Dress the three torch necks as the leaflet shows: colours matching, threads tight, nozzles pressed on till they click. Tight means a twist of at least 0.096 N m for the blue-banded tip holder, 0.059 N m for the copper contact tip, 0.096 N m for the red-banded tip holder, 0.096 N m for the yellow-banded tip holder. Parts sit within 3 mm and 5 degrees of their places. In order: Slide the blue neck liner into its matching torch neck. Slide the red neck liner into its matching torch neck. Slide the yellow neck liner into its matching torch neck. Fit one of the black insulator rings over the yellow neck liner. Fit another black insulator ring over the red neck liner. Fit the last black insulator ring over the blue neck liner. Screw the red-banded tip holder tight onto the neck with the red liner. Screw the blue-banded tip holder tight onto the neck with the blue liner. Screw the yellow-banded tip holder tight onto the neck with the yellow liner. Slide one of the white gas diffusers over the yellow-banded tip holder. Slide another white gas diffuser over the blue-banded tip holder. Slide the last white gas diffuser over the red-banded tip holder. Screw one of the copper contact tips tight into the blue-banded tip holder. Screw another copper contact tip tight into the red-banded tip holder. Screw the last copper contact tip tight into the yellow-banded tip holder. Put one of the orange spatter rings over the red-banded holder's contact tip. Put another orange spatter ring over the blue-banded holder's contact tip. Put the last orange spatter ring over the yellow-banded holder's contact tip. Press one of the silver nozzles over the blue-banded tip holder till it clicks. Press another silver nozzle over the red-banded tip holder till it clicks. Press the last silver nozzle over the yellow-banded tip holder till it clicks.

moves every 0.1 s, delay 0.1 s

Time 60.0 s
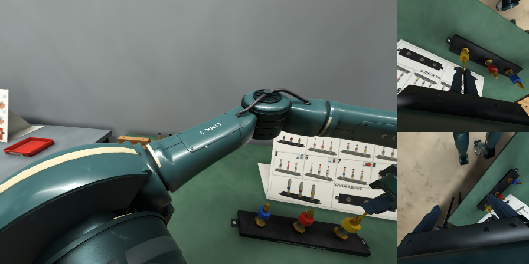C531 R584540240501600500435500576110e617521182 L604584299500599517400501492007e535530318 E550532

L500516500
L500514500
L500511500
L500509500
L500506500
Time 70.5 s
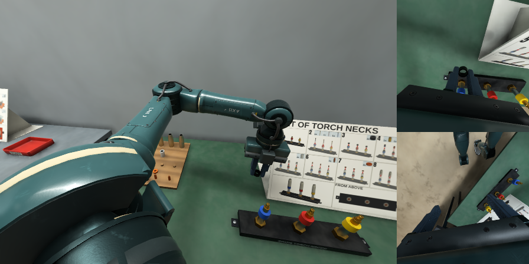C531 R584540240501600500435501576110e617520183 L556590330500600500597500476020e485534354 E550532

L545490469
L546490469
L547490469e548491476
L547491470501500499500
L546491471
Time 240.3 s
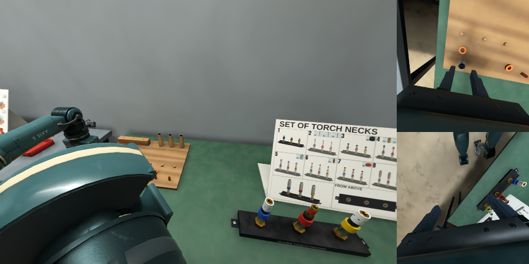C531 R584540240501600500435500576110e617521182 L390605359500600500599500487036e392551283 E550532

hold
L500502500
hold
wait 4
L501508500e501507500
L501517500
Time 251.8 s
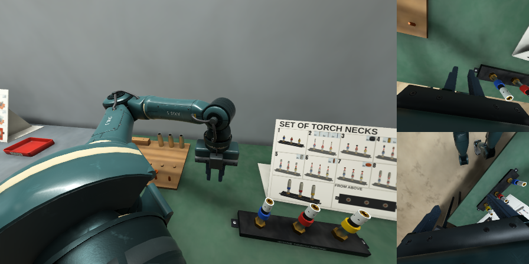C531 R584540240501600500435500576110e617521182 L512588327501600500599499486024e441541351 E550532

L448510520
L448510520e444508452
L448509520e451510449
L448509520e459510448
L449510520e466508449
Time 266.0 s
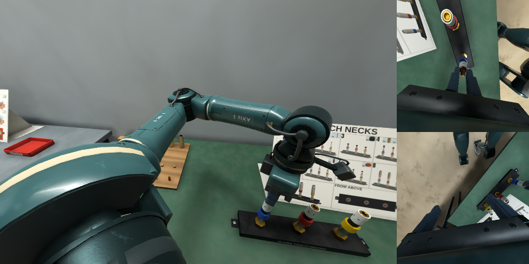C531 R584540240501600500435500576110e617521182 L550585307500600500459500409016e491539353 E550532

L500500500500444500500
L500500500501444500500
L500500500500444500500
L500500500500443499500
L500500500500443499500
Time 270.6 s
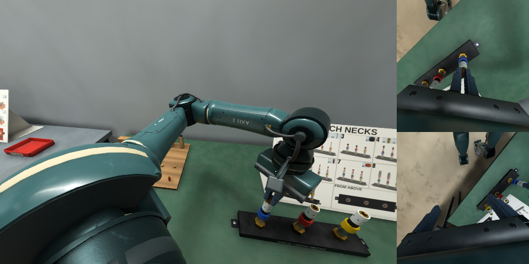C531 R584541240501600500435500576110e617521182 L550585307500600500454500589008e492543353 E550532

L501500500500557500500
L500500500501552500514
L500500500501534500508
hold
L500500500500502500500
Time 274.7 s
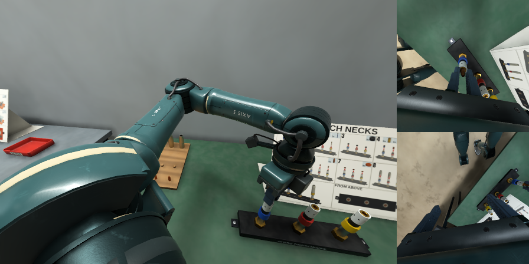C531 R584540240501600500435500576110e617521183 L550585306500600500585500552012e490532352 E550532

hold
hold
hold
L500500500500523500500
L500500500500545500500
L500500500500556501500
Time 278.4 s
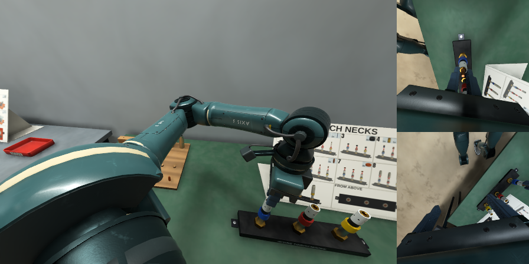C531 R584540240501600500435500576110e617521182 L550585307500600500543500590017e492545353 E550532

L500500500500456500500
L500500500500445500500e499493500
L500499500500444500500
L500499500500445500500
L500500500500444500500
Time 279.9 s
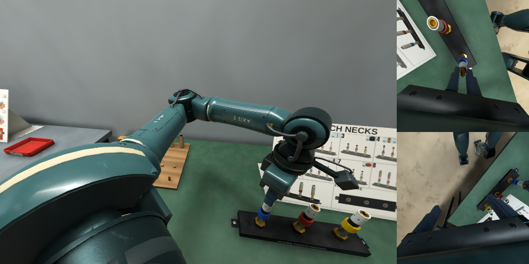C531 R584540240501600500435500576110e617521182 L550585307499600500430500428017e491540353 E550532

L500500500500444499500e498493500
L500500500500444500500
L500499500500445500500
L500500500500445499500
L500500500500445499500
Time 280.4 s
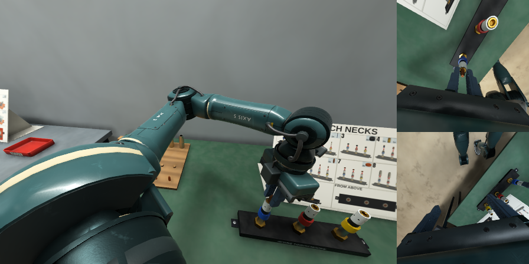C531 R584540240501600500435500576110e617521182 L550585306500600500533500406017e491537353 E550532

L500500500500448500500
L500500500500466500500
L500500500500487500500
hold
L500500500500500500483
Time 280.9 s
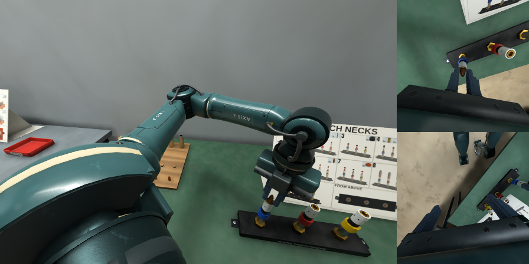C531 R584540240501600500435500576110e617521182 L550585306500600500574500433017e491537353 E550532

hold
hold
hold
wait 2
L500500500500523500500e499498500
L500500500500545500500
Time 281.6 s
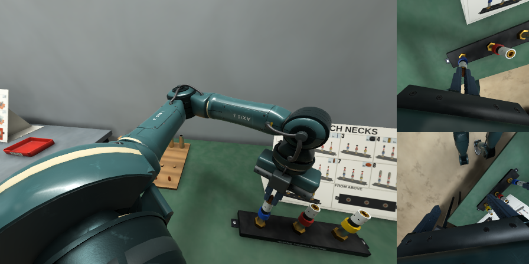C531 R584540240501600500435500576110e617521182 L550585306500600500574500433008e491537353 E550532

L500500500500554500500
L500500500500556500500
L500500500500556501500
L500500500500556501500
L500500500500555500500
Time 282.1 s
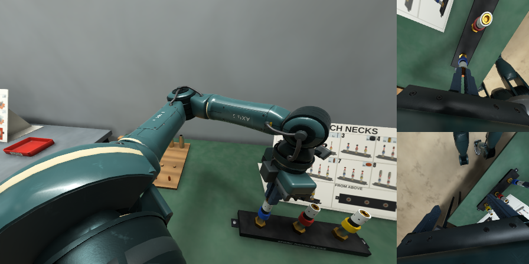C531 R584540240501600500435500576110e617521183 L550585307500600500492500400008e491538353 E550532

L500500500500556500500e500500500
L500500500500555500500
L500500499501556500500
L500500499501556500500
L500500499500556501500
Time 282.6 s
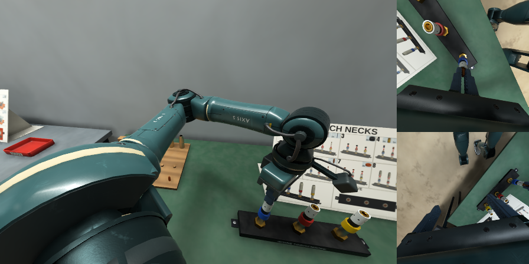C531 R584540240501600500435500576110e617521182 L550585307500600500412500453008e491540353 E550532

L500500500500556501500
L500499500500556500500
L500499500500556500500
L501500500500556500500
L501500500500556500500e500501500
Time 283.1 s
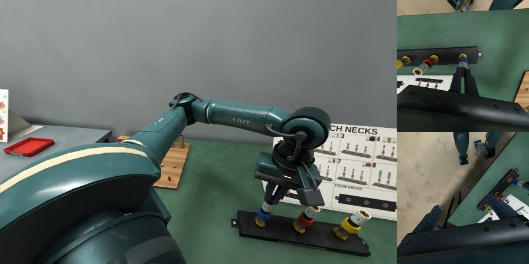C531 R584540240501600500435500576110e617521182 L550585307500600500413500549008e492543353 E550532

L500500500500556500500
L500500499501556500500
L500500499501557501500
L500500499500556501500
L501500500500553501500
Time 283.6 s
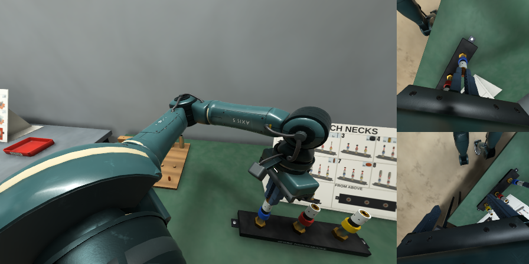C531 R584540240501600500435500576110e617521182 L550585307500600500494500600009e492544353 E550532

L501500500500534500500
L500500500500514500500
hold
hold
L500500500501500500515
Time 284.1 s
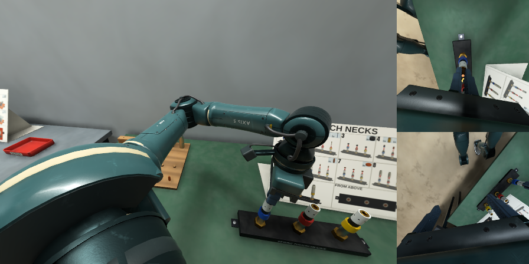C531 R584540240501600500435500576110e617521183 L550585307500600499543501590008e492545353 E550532

hold
hold
hold
hold
hold
L500500500500477500500e498497501
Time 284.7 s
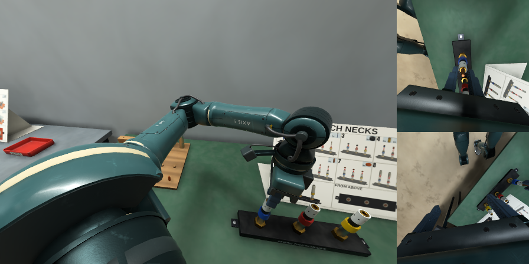C531 R584540240501600500435500576110e617521183 L550585307500600500543500590023e492545353 E550532

L500498500500456499500
L500488500500459499500
L498477501500473500500e499485500
L487470506499480500500e485472502
L474472512499481500500e468474506
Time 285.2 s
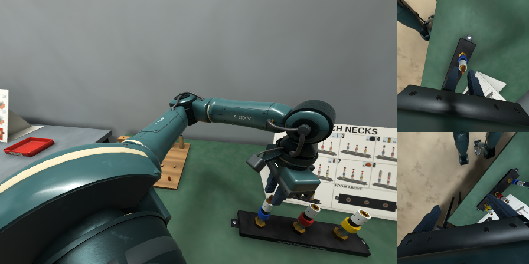C531 R584540240501600500435500576110e617521182 L550581307500600500493500600023e492541353 E550532

L462488518500482500500e455489508
L455505522500482500500
L452514523500482500500
L451516523499482501500
L451516523499482501500
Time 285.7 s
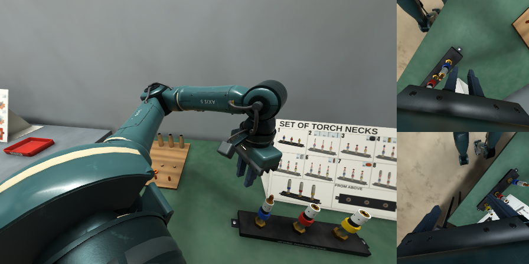C531 R584540240501600500435500576110e617521182 L528577317501600500458500591023e461538356 E550532

L452516523500482500500
L452516523500482500500
L452516522500482501500
L452516523500482501500
L453516523500482500500
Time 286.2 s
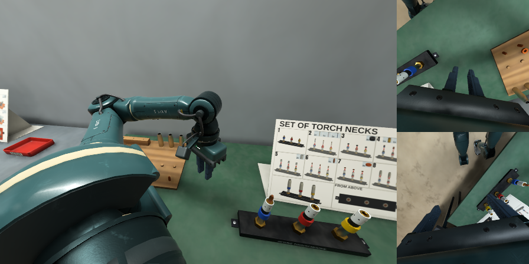C531 R584540240501600500435500576110e617521182 L502586329500600500430500572023e426544343 E550532

L453516523500482500500
L452516523500482501500
L453516523500482501500
L453516524500482500500e467499454
L452517524500481500500e474500457
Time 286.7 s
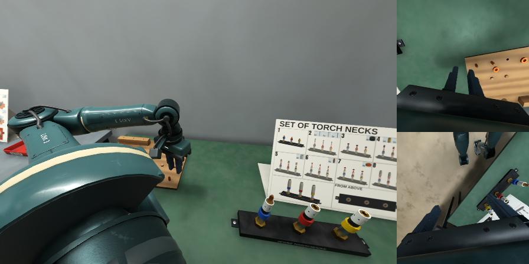C531 R584540240501600500435500576110e617521182 L479594340500600500412500548023e406543323 E550532

L455517522501482500500e481499463
L461520519501482501500e488496473
L470522515500483501500e492499483
L483520508500489500500e497499492
L495515503e499497498
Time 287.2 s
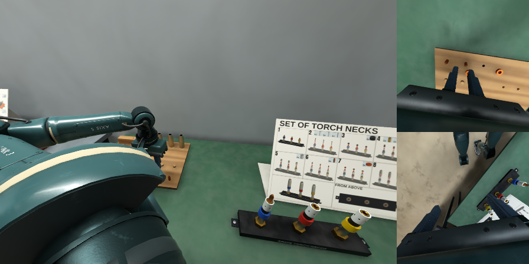C531 R584540240501600500435500576110e617521183 L457604351500600500401500517023e397542306 E550532

L500509500e501500501
Re499500500
Le500502500
hold
hold
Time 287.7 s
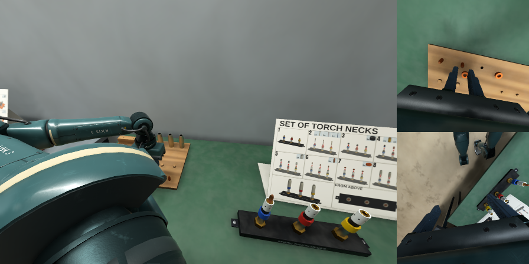C531 R584540240501600500435500576110e617520182 L456608352500600500401500513023e397541306 E550532

hold
hold
L501509500
L502517500
L501520501
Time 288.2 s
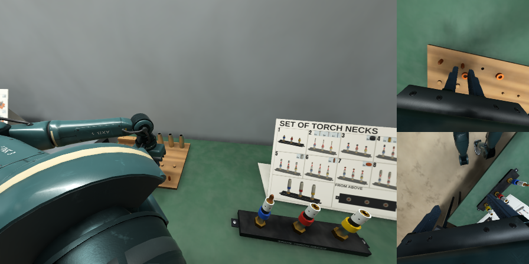C531 R584540240501600500435500576110e617520182 L456611352500600500401500514023e397541307 E550532

L500517501
L500513500
L500508499
L500504500
hold
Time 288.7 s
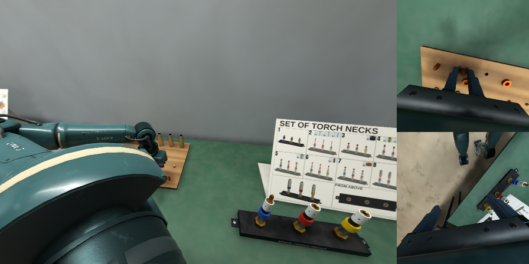C531 R584540240501600500435500576110e617520182 L456617352500600500401500514023e398541309 E550532

hold
L501500500500500500477
hold
hold
hold
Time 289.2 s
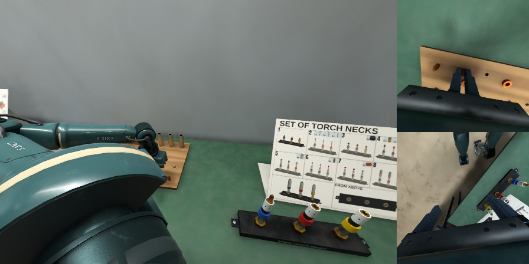C531 R584540240501600500435500576110e617520182 L456617352500600500401500514009e398541309 E550532

L500498500
L500492500
L500486500
L500480500
L500477500e498503495
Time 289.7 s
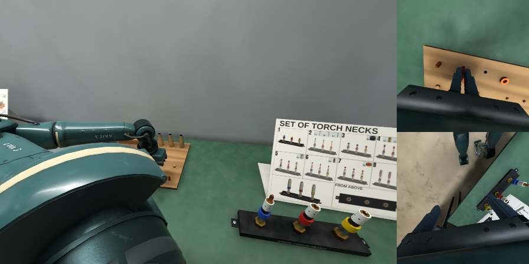C531 R584540240501600500435500576110e617520182 L456613352500600500401500514008e398541308 E550532

L500481500
L500488500
L499494500
hold
L500500500
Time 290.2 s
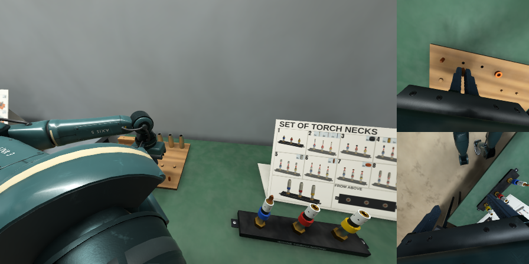C531 R584541240501600500435500576110e617521182 L456606352500600500401500514008e397542306 E550532

hold
L502500500500498500500
L511497496500491500500
L523494492500484500500
L536491488500481500500
L546488485499480500500
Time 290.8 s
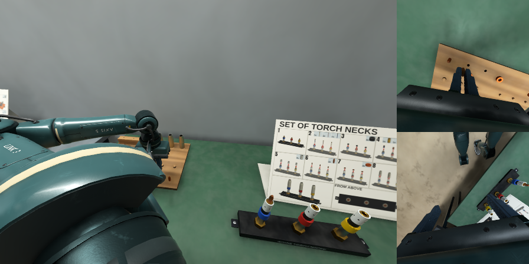C531 R584541240501600500435500576110e617521182 L463605350500600501400500498008e398542309 E550532

L550487484499480500500e525507543
L551487483500479500500
L552486483500479500500
L552486482500479500500
L552487481500480500500
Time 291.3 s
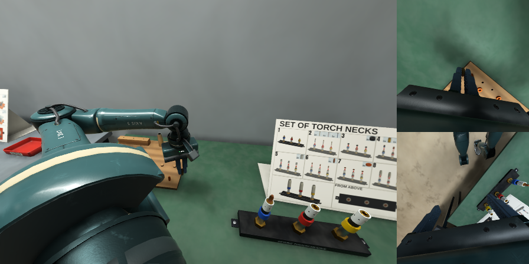C531 R584540240501600500435500576110e617520182 L490597341500600500407500462008e413544331 E550532

L551487481500480499500
L551486481500479499500
Re500500500 L551486481500479500500e562495529
L552487480500479500500e564492523
L551487479500479499500
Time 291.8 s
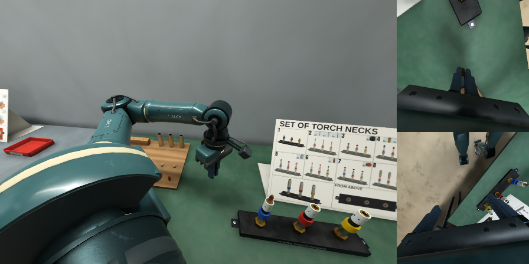C531 R584540240501600500435501576110e617520182 L517590331499600500427500432008e442544351 E550532

L551487478500479499500
L551486478500479499500
L551486477500479499500
L550487476500480499500e558486493
L549487476500480500500e557486488
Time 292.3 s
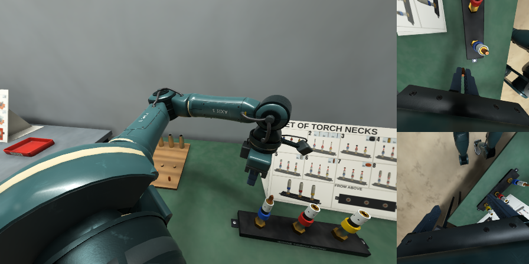C531 R584541240501600500435501576110e617521182 L544584319500600500457500409008e476540356 E550532

L549486476500479500500e554486484
L550487476500479499500e552489480
L549489476501480499500
L544495478501480499500
L536502482500481499500
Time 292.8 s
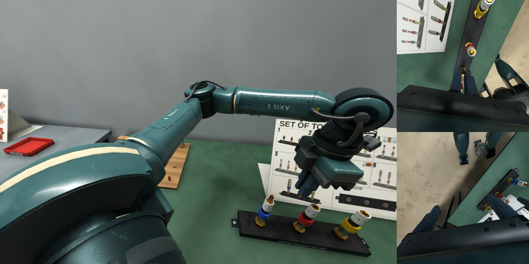C531 R584540240501600500435501576110e617520182 L570577306499600500493500400008e504533347 E550532

L521509491500488499500
L507513498500492499500
L500509501500476499500
L499503501500456499500
L500500500500445499500
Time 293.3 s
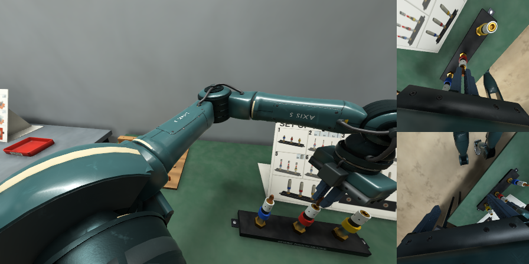C531 R584540240501600500435500576110e617520182 L577581302500600500529500404008e513534342 E550532

L500500500500447499500
L500500500500465500500
hold
L500500500500498500500
hold
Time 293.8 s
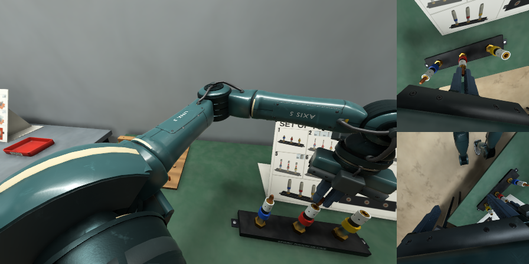C531 R584540240501600500435500576110e617520182 L577581302500600500579500438008e513532342 E550532

hold
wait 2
L499503500
L498506499
L499507499
L500506500
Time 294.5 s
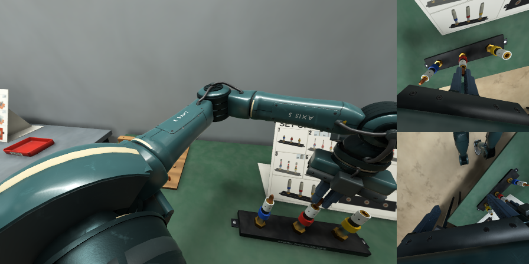C531 R584540240501600500435500576110e617520182 L577582302500600500579500438008e513533342 E550532

L500505500
L500503500
hold
L499502500
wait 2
L499502500500522501500
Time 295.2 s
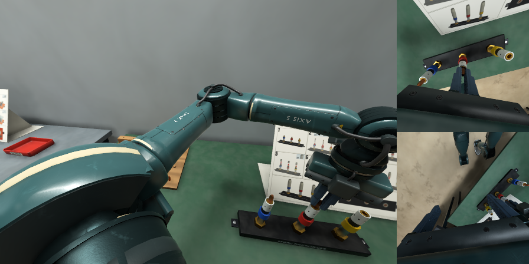C531 R584540240501600500435500576110e617520182 L577584302500600500579500438008e513534342 E550532

L499502500500544501500
L499502500500555501500
L499502500500556501500
L499502500501556501500
L499502500501555501500
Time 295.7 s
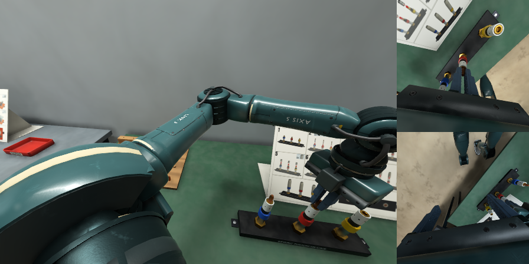C531 R584540240501600500435500576110e617520182 L577584302500600500521499402008e513536342 E550532

L499502500501556501500
L499502500501556501500e500500500
L499502500501557501500
L499502500501556501500
L499502500501555501500
